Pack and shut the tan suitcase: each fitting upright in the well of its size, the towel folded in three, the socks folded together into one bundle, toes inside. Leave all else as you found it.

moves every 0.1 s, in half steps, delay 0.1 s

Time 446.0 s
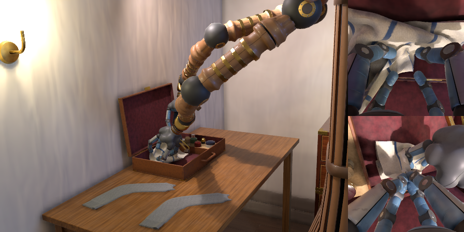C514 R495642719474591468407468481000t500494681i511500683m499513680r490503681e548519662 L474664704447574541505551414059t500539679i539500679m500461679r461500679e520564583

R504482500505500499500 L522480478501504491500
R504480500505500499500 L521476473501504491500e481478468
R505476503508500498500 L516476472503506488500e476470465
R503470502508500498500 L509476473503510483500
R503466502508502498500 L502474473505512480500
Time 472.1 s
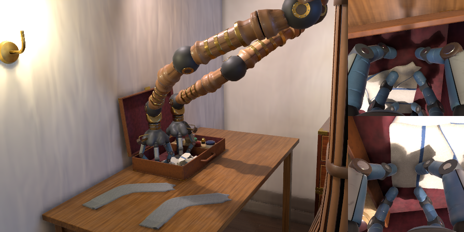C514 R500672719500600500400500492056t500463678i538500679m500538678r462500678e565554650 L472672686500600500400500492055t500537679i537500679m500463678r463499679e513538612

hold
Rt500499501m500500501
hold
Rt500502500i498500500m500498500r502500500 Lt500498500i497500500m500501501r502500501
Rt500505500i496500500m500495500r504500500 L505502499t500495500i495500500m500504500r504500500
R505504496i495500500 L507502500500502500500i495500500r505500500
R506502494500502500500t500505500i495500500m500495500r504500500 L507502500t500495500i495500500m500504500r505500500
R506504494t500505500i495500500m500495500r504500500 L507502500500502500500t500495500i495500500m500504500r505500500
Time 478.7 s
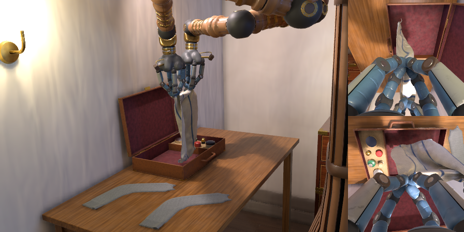C514 R518579704494599492403492478000t500494677i510506678m499514671r484501675e567506615 L497579671505599509403507478001t500509679i509499679m501488679r487499679e503463571

R504480500 L504482498
hold
L502498504
hold
hold
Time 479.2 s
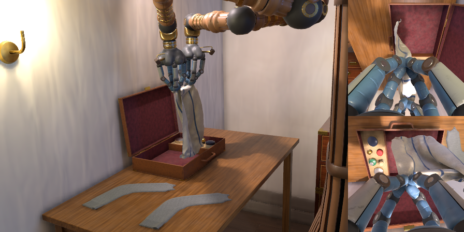C514 R519574703494599492403492477000t500494677i510506678m499514671r484501675e567504614 L498574670505599509403507477001t500509679i509499679m501488679r487499679e502464568

hold
R505498499
hold
hold
hold
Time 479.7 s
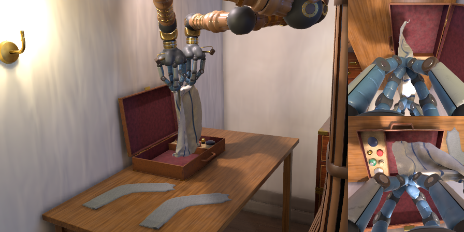C514 R519574703494599492403492477000t500494677i510506678m499514671r484501675e567504614 L498574670505599509403507477001t500509679i509499679m501488679r487499679e502464568

hold
hold
hold
hold
hold
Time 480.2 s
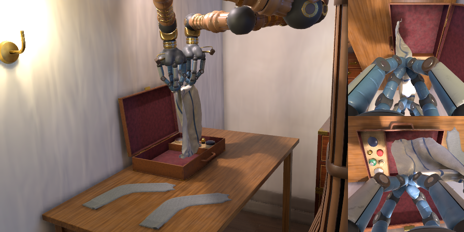C514 R519574703494599492403492477000t500494677i510506678m499514671r484501675e567504614 L498574670505599509403507477000t500509679i509499679m501488679r487499679e502464568

hold
hold
hold
hold
hold
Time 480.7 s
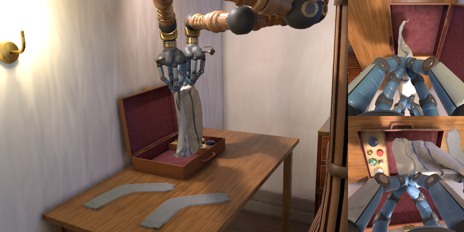C514 R519574703494599492403492477000t500494677i510506678m499514671r484501675e567504614 L498574670505599509403507477000t500509679i509499679m501488679r487499679e502464568

hold
hold
hold
hold
hold
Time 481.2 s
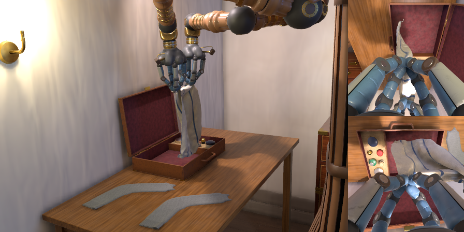C514 R519574703494599492403492477000t500494677i510506678m499514671r484501675e567504614 L498574670505599509403507477000t500509679i509499679m501488679r487499679e502464568

hold
hold
hold
hold
hold
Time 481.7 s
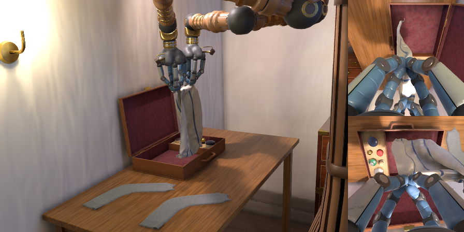C514 R519574703494599492403492477000t500494677i510506678m499514671r484501675e567504614 L498574670505599509403507477000t500509679i509499679m501488679r487499679e502464568

hold
hold
hold
hold
hold
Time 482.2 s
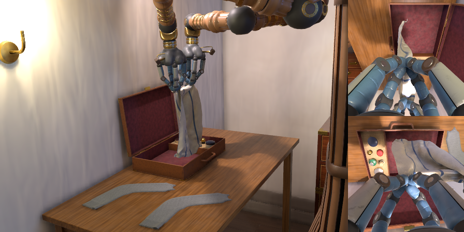C514 R519574703494599492403492477000t500494677i510506678m499514671r484501675e567504614 L498574670505599509403507477000t500509679i509499679m501488679r487499679e502464568

hold
hold
hold
hold
hold
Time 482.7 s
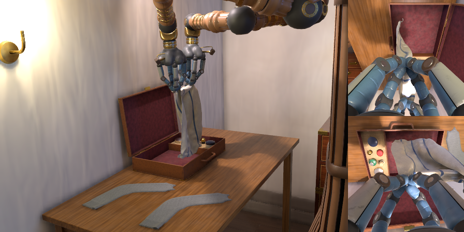C514 R519574703494599492403492477000t500494677i510506678m499514671r484501675e567504614 L498574670505599509403507477000t500509679i509499679m501488679r487499679e502464568

R511504497 L509504496
R517510491 L517510491
R523516484 L523514484
R524520482 L525520480
R513526489 L514526487
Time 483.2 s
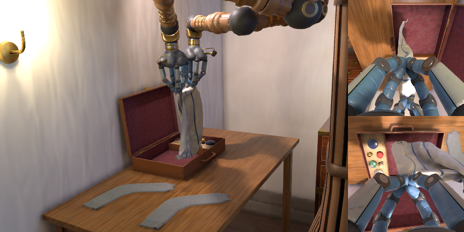C514 R522577701494599491403492477000t500494677i510506678m499514671r484501675e569505612 L501577668505599509403507477000t500509679i509499679m501488679r487499679e502464567

R498530499 L499530502502500501500
R483530513502500501500 L482528515
R472526521502500504500 L472526521501500503500
R471524522 L469524521502500504500
R471522522502500504500 L472522521502500504500
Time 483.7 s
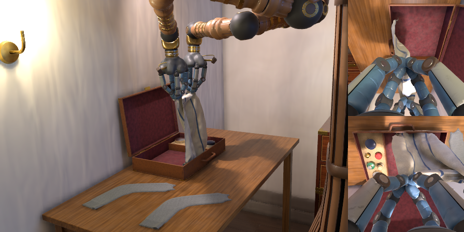C514 R519585702493599493403492477000t500494677i510506678m499514671r484501675e569509613 L498584669504599510403507477000t500509679i509499679m501488679r487499679e501469568

R472520521501500505500e485524526 L472522521501500505500
R473522519501500505500e486522524 L472522521503500506500
R472524521503500506500e487518522 L473524519
R475526520503500506500e490522522 L476526518502500504500
R476526518503500506500e491520520 L476526518503500506500
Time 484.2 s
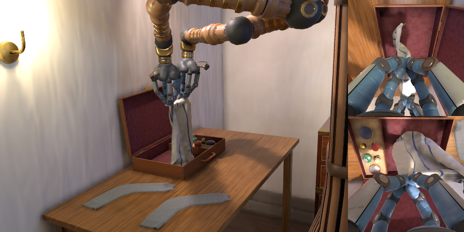C514 R510592708490599494403489477000t500494677i510506678m499514671r484501675e565514619 L489592675501599512403504478000t500509679i509499679m501488679r487499679e499475573

R477526516503500506500 L477526516505500507500
R479528516505500507500 L479526516505500507500
R479526516505500507500 L479524516505500507500
R483520513503500506500 L483520513503500506500
R490514510 L490516510501498505500
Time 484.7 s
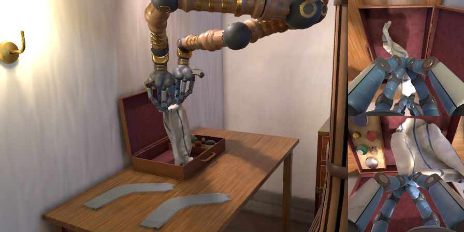C514 R503600712485599498404485477000t500494677i510506678m499514671r484501675e564519622 L482599679496599515402500478000t500508679i509499679m501488679r487499679e499481577

R497508505
R503500502501500503500 L502500501
R504498500
hold
L503498502
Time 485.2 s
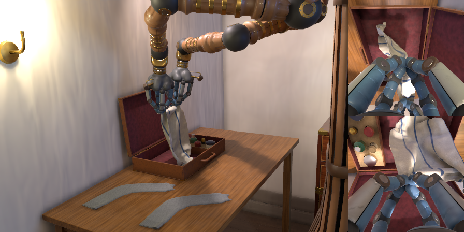C514 R501602713482598498404483477000t500494677i510506678m499514671r484501675e563520623 L480602680494599516403498477000t500508679i509499679m501488679r487499679e498483578

hold
R502498504
R502498504 L502498504
hold
hold
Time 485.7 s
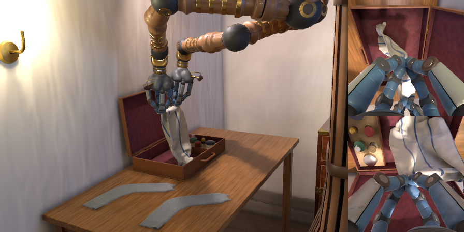C514 R501602714483598499404483476000t500494677i510506678m499514671r484501675e563520623 L480602681494599516403498477000t500508679i509499679m501488679r487499679e498483578

hold
hold
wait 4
R497500505502500501500 L497498505502500501500
R490502510502500504500 L491500508504500505500
R480502514503500506500 L483502513505500507500
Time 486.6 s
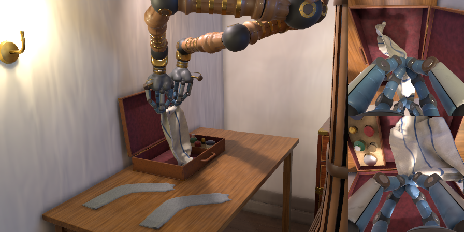C514 R500602714482598499404483476000t500494677i510506678m499514671r484501675e563520624 L479602681494598517403497477000t500508679i509499679m501488679r487499679e498483578

R476502518506500510500 L476504518504500509500
R473504519506500510500 L473504519504500509500
R474504517506500510500 L475502520506500510500
R474502517506500510500e496518514 L475502520507500511500
R476502518506500510500 L476502518507500508500
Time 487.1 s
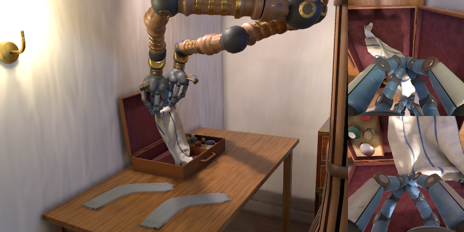C514 R492603719475597503406477476000t500494677i510506678m499514671r484501675e562522626 L472603686486597521403491477000t500508679i509499679m501488679r487499679e498484581

R475504520506500510500 L476504518507500508500
R475504520506500510500 L476504518506500510500
R473504519506500510500 L473504519506500510500
R476502518506500510500 L474502517506500510500
R482500515507500508500 L480502514505500507500
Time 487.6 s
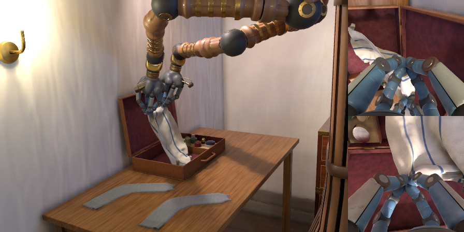C514 R484605724467594508408470474000t500494677i510506678m499514671r484501675e561525629 L463605691478594526404484477000t500508679i509499679m501488679r487499679e498487583

R488500509503500506500 L487500511503500506500
R494500506502500504500
hold
hold
hold
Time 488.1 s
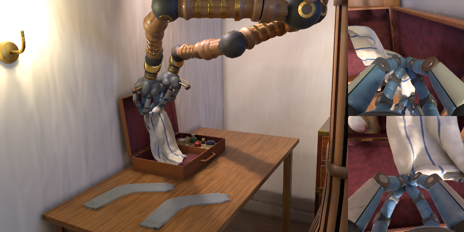C514 R480605726463592511409467473000t500494677i510506678m499514671r484501675e561527630 L459605693474592528405481476000t500508679i509499679m501488679r487499679e498488585

L503498502
hold
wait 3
R502506501 L502504501502500501500
R498514503 L498512503
R497522505 L497522505
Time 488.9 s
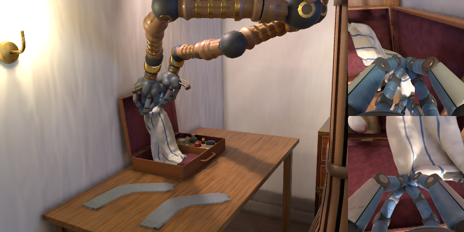C514 R480606726463592511410467473000t500494677i510506678m499514671r484501675e561527630 L459606694474592529405481476000t500508679i509499679m501488679r487499679e498489585

R496528507501500503500 L496528507
R494530506 L494530506501500503500
R494528506e500526521 L495530504
R497528505 L498530503
R498530503 L498528503
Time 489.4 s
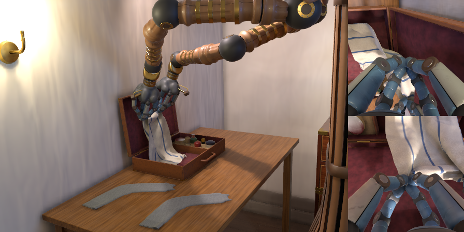C514 R478614728462592512410466473000t500494677i510506678m499514671r484501675e561532633 L457614695474592529405480476000t500508679i509499679m501488679r487499679e498495587

R509524496498500499500 L509524496498500499500
R523518488496500495500 L522516490497500494500
R531510483495500493500 L530510485495498493500
R533508482494500490500 L535508483493500492500
R532512484494500490500 L533512482494500490500
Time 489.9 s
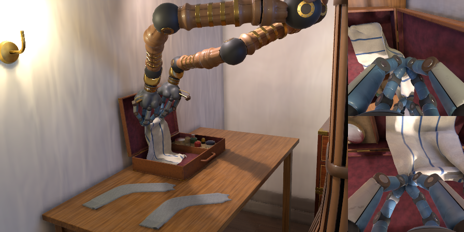C514 R481620726465593509409469474000t500494677i510506678m499514671r484501675e562534633 L460620693477593527404483476000t500508679i509499679m501488679r487499679e498499588

R530516485493500492500 L531516483494500490500
R529520487493500492500 L530520485493500492500
R530524485494500490500 L530522485493500492500
R530526485494500490500 L530524485495500493500
R527526486495498493500 L530526485495500493500
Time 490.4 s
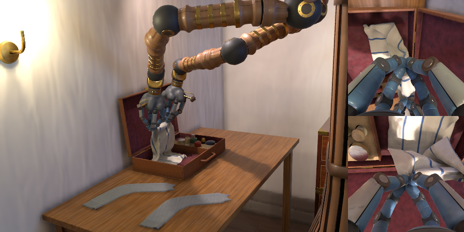C514 R489625721474596504406476476000t500494677i510506678m499514671r484501675e563534632 L468625688485597522403490477000t500508679i509499679m501488679r487499679e498501586

R529526487495498493500 L530526485495500493500
R530528485495500493500e503518506 L527528486495500493500
R527528486495500493500e503518506 L527528486495500493500
R527528486495500493500e501514510 L527526486495500493500
R527526486495500493500e501512510 L527526486495500493500r535499474
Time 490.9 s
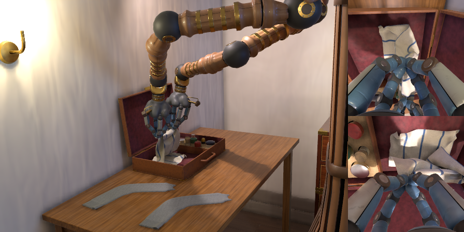C514 R496634716481598500405482476000t500494677i510506678m499514671r484501675e565537631 L476634683492598517403496478000t500508679i509499679m502489679r489501678e499506586

R526526487495500493500 L527528486495500493500
R526528487495500493500 L526528487495500493500
R523526488495500493500 L523526488495500493500
R523526488497500494500 L523526488497500494500
R523526488497500494500 L523526488496500495500
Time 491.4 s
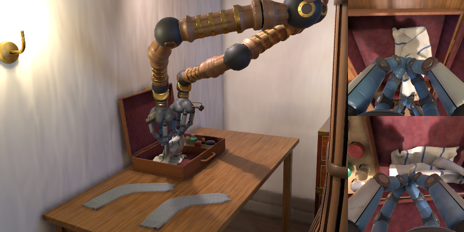C514 R503642712488599495404487477000t500494677i510506678m499514671r484501675e566540632 L482642679500599513403503478000t500508679i509499679m501489679r488500679e499512586

R523526488496500495500 L523526488496500495500
R522526490496500495500 L524524491497500494500
R518522492496500495500 L518520492496500495500
R515514495498500496500 L513514494
R508506498 L509506496498500499500
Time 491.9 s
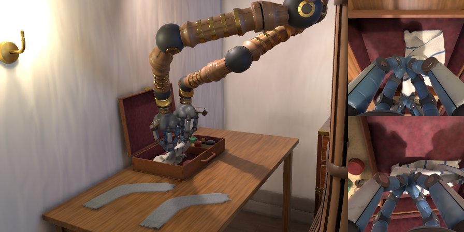C514 R508649709493599492403492477000t500494677i510506678m499514671r484501675e567543632 L488649676505599510403507477000t500508679i509499679m501489679r488500679e500517586

L505500499
hold
hold
hold
hold
L503498499
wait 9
R500490500 L500488500
